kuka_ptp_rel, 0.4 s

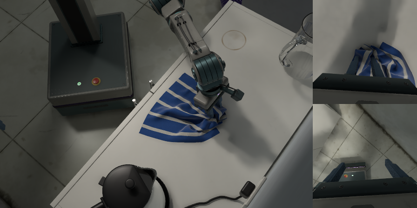R joints 24 0 88 0 -112 0, 599 -239 749, 0 0 -100, 0 -100 0, 110. L joints 37 30 68 19 -99 32, 671 548 826, 13 12 -98, 70 -71 0, 33. Torso joints 709. Camera 1101 413 1839, -42 -4 -91, 10 99 -9

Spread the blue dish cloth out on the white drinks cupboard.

L: PTP_REL {A1 0.01, A2 0.04, A3 -0.02, A4 0.10, A5 -0.10, A6 -0.03}
L: GRIP(12.0)
